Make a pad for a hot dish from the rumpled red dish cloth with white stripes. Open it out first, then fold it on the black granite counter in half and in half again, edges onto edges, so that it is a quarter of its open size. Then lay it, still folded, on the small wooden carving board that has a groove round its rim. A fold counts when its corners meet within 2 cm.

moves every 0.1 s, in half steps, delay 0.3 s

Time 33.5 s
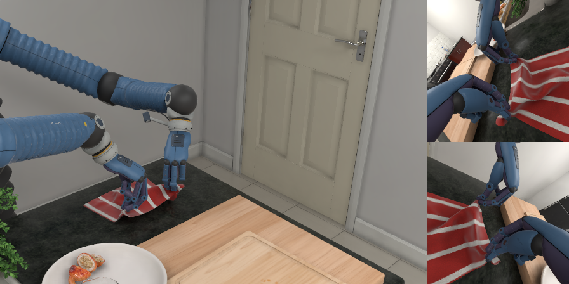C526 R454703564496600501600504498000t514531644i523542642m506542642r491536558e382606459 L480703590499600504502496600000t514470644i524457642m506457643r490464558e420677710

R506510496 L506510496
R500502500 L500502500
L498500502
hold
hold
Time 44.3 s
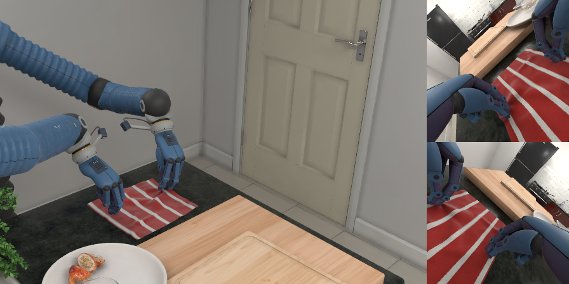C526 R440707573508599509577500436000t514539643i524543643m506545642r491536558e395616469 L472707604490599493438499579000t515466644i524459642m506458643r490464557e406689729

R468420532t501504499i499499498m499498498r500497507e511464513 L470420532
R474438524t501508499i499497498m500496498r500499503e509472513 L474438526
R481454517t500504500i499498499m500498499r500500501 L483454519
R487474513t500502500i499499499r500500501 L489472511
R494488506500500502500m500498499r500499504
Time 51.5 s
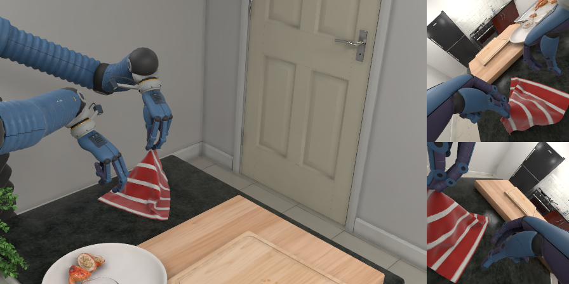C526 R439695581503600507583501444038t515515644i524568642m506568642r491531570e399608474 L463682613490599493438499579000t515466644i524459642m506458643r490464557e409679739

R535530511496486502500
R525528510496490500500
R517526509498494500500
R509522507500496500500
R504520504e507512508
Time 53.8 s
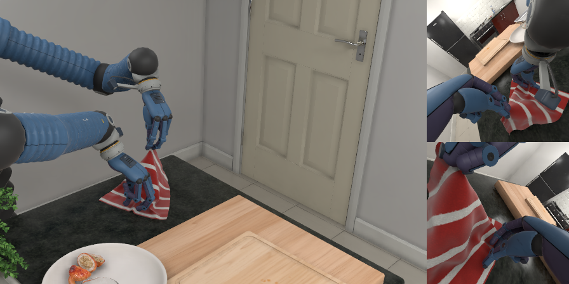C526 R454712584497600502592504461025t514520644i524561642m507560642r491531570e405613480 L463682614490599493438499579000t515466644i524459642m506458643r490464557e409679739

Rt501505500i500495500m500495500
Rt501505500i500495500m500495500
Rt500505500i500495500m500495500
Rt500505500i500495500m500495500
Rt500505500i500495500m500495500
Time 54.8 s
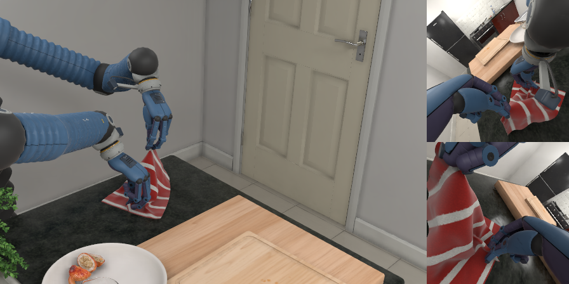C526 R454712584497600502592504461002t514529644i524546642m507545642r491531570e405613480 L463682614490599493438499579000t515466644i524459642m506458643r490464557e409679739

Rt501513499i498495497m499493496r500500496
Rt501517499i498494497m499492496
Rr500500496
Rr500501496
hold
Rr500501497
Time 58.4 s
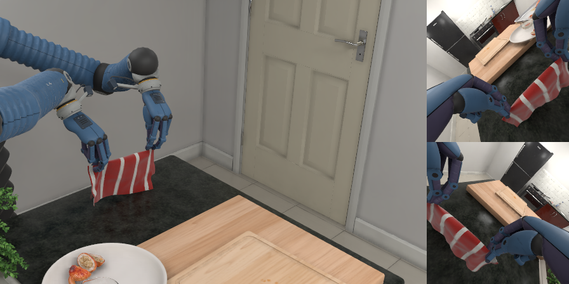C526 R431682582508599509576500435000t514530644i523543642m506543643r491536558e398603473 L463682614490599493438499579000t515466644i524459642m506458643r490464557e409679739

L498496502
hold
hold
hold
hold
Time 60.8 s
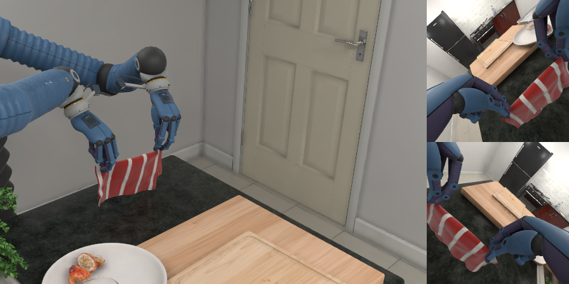C526 R440678573507599509576500435000t514530644i523543642m506543643r491536558e390601466 L472678604490599493439499579000t515466644i524459642m506458643r490464557e415675728

R534526467 L534528467
R513538489 L513538491
R485552515 L485552517498498496500
R465560537498500496500e532532524 L465560537496500496500
R450560552493500492500e549530538 L452562552494500494500
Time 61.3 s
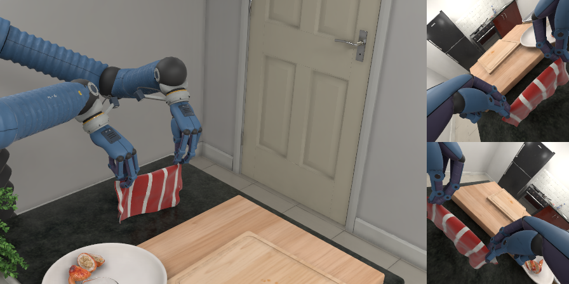C526 R452682561507599509577500436000t514530644i523543642m506543643r491536558e383603460 L484682592490599493439500579000t515466644i524459642m506458643r490464557e420674715

R446556556491500493500e556534546 L446558554493500492500
R448552554493500492500e556534550 L448552552493500492500e465526537
R451552548493500492500e554538552 L451552548491500493500e442542561
R459544537493500492500e548536549 L461544541491500493500e461528535
R468534530494500494500 L466536533494500494500e453530540
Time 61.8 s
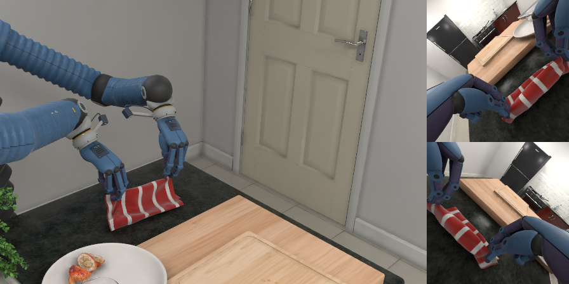C526 R442698571512599505577494436000t514530644i523543642m506543643r491536558e392610467 L474698602495599489439506579000t515466644i524459642m506458643r490464557e410685728

R478524522496500496500 L478522522494500496500
R485514515 L485514515496500498500
R493506509498500498500 L492506507
hold
hold
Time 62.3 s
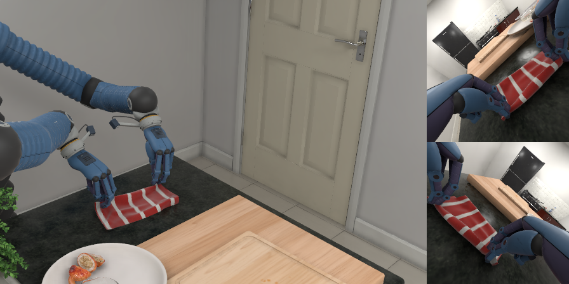C526 R434708579517599500576487437000t514530644i523543642m506543643r491536558e403618478 L467708610500598483439514578000t515466644i524459642m506458643r490464557e397693741

L498496502
hold
hold
hold
R498498500
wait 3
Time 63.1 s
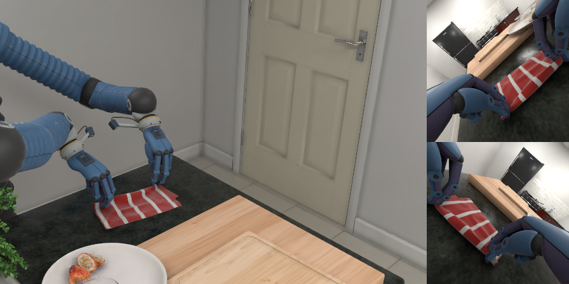C526 R434709580518598500576486437000t514530644i523543642m506543643r491536558e404619480 L466709611500598483439514578000t515466644i524459642m506458643r490464557e396694742

Rt501512500i499497498m500495497r500500501 Lt501489499i498503497m500504496r500501501
Rt501501501i500508500m501507499r500498505 Lt500501501i500492500m500492499r501502505
Rt501489501i501519501m500520500r500496509 L498498502t500514501i501482501m500483500r501502506
Rt500484500i502522501m500517499r500498507 Lt500520500i501480500m500480500r501504509
Ri500516500m500517500r500499507 Li500484500m500482501r500503508
Rr500499505 Li499490499r500501506
Li499495500m500495500
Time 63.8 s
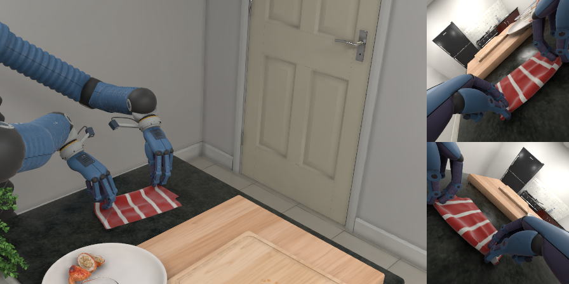C526 R434709580518598500576486437024t515521645i525561643m506560642r491532566e404619480 L466709611500599483439514578020t515478645i525442643m506442642r492467564e396694742

hold
R496496500
hold
hold
hold
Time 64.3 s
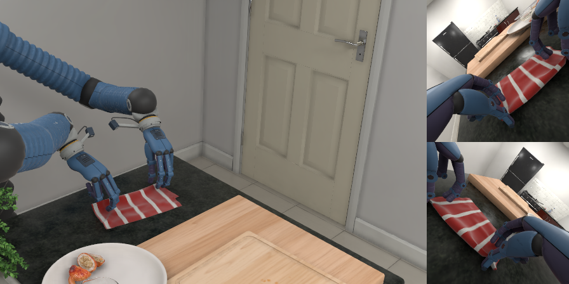C526 R434709580518598500576486437038t514515644i524568642m507568642r491531570e404619480 L466709611500599483439514578037t515484644i524432642m506432642r492468570e396694742

R498496502 L498496500
R498492502500500502500 L498492500
R496482500502500502500 L498482502502500502500
R496468496502500504500 L500468502504502502500
R497454492502496506500 L504456498504506502500
R501446488503490508500e470462468 L509448491506514502500e519486491
R509448483503482508500e463458461 L513446483508522501500e548458472
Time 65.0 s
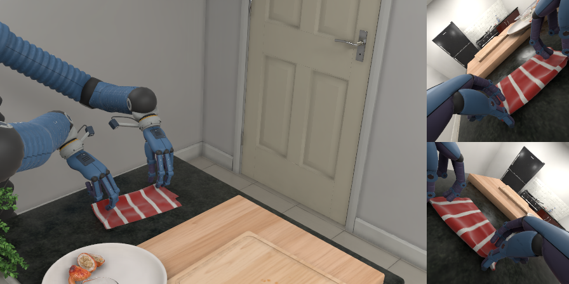C526 R433708579517599500576487437038t514515644i524568642m507568642r491531570e403619479 L466708611499599483439513578037t515484644i524432642m506432642r492468570e396693742

R519454481501478508500e459460459 L514452471510528501500
R522462476499474508500e455468457 L517460463508534497500
R526466476498472506500 L517468461506536498500
R526472476498472506500 L517470461508536495500
R526478476497472508500 L515478461508536495500
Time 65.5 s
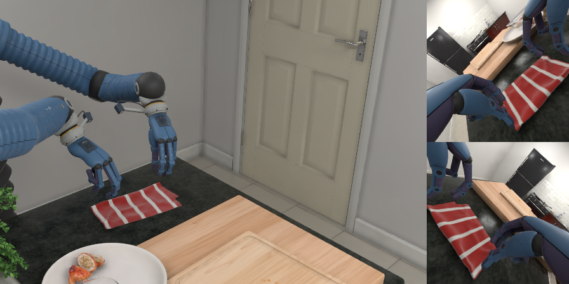C526 R436695575509600503585494448038t514515644i524568642m507568642r491531570e393608468 L469696606496600491455506589037t515484644i524432642m506432642r492468570e409682734

R526484478496472506500 L515484459506538496500
R526488478498472506500 L517490461506538498500
R522492478498472506500e468490478 L515492465506534498500
R521494480498476506500 L512494469506530496500
R515496487498482504500 L508494475504524496500
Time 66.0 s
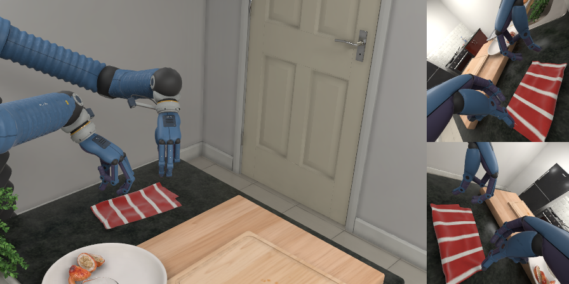C526 R443690568501600502596499472038t514515644i524568642m507568642r491531570e382604459 L474690595498600498488501599037t515484644i524432642m506432642r492468570e419674719

R511494491498488502500 L507494483504516498500
R504494498 L501494492502508500500
R500496500500498500500
L498498502
hold
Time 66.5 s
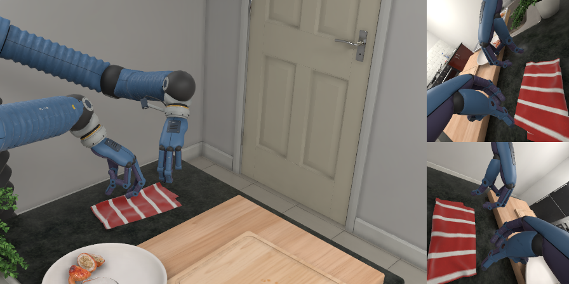C526 R447690564497600500599503488038t514515644i524568642m507568642r491531570e378602457 L477690588500600503509497600037t515484644i524432642m506432642r492468570e423670711

hold
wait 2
R498496504
hold
R498496504
hold
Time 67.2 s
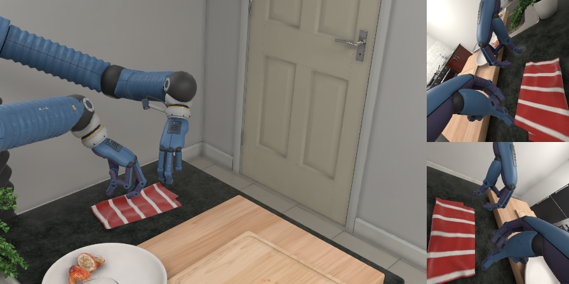C526 R448690563497600501599503489038t514515644i524568642m507568642r491531570e377602456 L478690588500600503510497599037t515484644i524432642m506432642r492468570e423670710

hold
R494508504 L496506502500502500500
R488520505500502500500 L496518504500504500500
R481540507500506502500 L494538506502506498500
R477554510500508502500e521528514 L495554508502508498500
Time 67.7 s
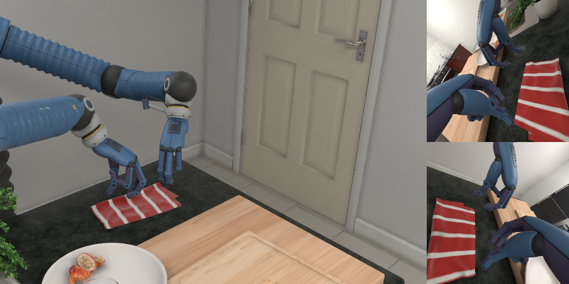C526 R447691564497600500599503489038t514515644i524568642m507568642r491531570e378603457 L477691588500600503511497599037t515484644i524432642m506432642r492468570e423670710

R475562512500510500500e523532514 L493562509502510500500
R477560510500508500500e521532514 L495560508502510500500
R483552507498504500500e517530509 L494550504
R490538505e515522511 L496536502
R494526502500502500500 L496526502500502500500
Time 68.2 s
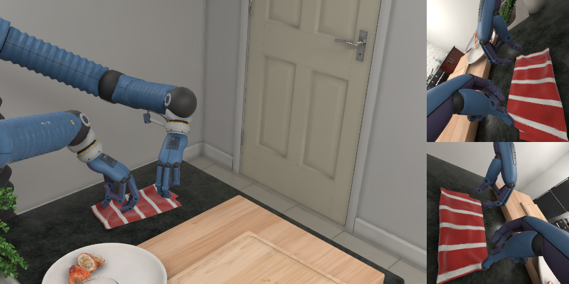C526 R443703566496600501598504483038t514515644i524568642m507568642r491531570e381608458 L477704589501600505517495598037t515484644i524432642m506432642r492468570e421675710

R498514500 L496514502
L498502502
hold
Rt501500500
Lt499501500
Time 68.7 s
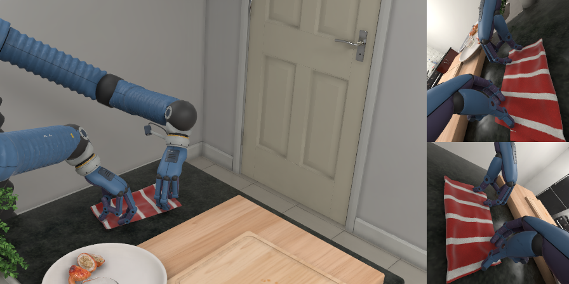C526 R441712566496600501598504481038t514515644i524567642m507568642r491531570e384613460 L476711590501600505520495598037t515484644i524432642m506432642r492468570e419679710

Rt501501500i500499500m500498500 Lt499498500i500501500m500501500
Rt500505500i500496500m500495500 Lt500495500i500505500m500505500
hold
R496500502t500505500i500496500m500495500 Lt500495500i500505500m500505500
Rt500505500i500496500m500495500 Lt500495500i500505500m500505500
Rt500505500i500496501m500495500 Lt500495500i500505500m500505500
Rt500505500i500496501m500495500 Lt500495500i500505500m500505500
Rt500505500i500496501m500495500 L496500502500500500500t500495500i500505500m500505500
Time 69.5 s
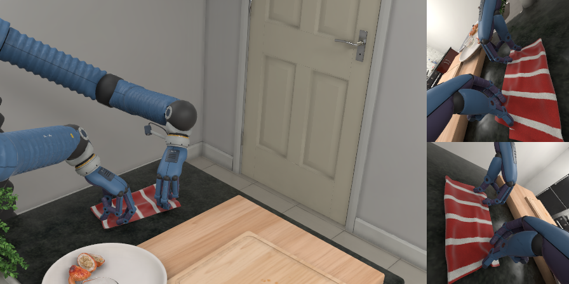C526 R441712566496600501598504481028t515520644i524563642m507562642r491531570e384613460 L476711590501600505520495598028t515481644i524438642m506438642r492468570e419678710

Rt500505500i500495500m500495500 Lt500495500i500505500m500505500
Rt500505500i500495500m500495500 Lt500495500i500505500m500505500
Rt500505500i500495500m500495500 L498500500t501495500i500505500m500505500
Rt500505500i500495500m500495500 Lt501495500i500506500m500505500
Ri500495500m500495500 Lt501495500i500506500m500505500
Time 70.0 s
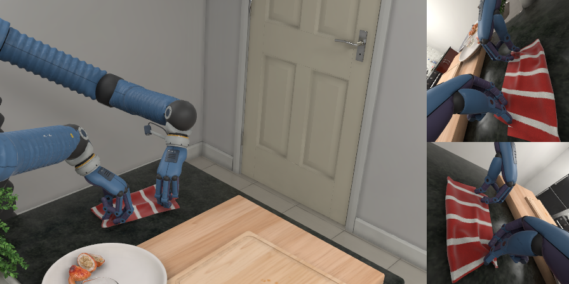C526 R441712566496600501598504481015t515526644i524556642m507555642r491531570e384613460 L476711590501600506520494598016t514476644i524445642m506445642r492468570e419678710

Rt500504499i500495500m500495500 Lt500495500i500506500m500505500
Rt500504499i500495500m500495500 Lt500495500i500506500m500505500
Rt500505500i500494500m500494500 Lt500495500i500506500m500505500
Rt500501500i499494500 Lt500495500m500504500
Rt500503500i499498499m499497498 Lt500495500i499503499
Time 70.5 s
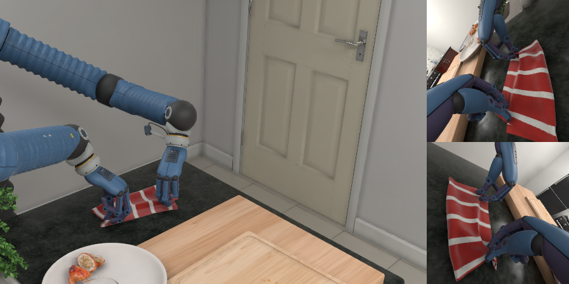C526 R441712566496600501598504481003t514530644i524549642m507547642r491531570e384613460 L476711590501600506520494598004t515472644i524453643m506453642r492468570e419678710

Rt501510500i498496498m499496497r500501498
Rt501516499i498494496m499494496r500500496 Lt500495500
Rt501517498m499493496r500500496
Rr500500496
Rt501516499r500501496
Ri497493497
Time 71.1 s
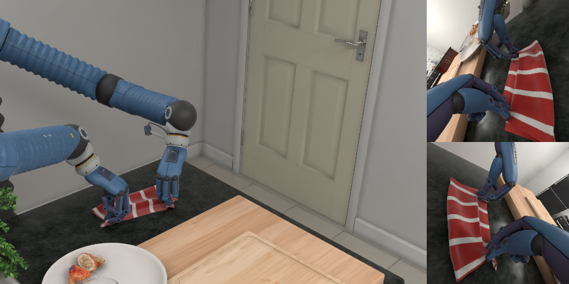C526 R441711566496600501598504481000t514531644i524546643m506544642r491532568e384613460 L476711590501600506520494598000t514469644i524458643m506458643r492468570e419678710

Rr500501497 Lt501499500i499502499
Rr500501497 Lt501494500i498504498m500504498r500500499
Rr500501497 Lt501488500i498506497m499506497r500500496
Rr500501497 Lt501485499i498507497m499507496
Rr500501498 Lr500500496
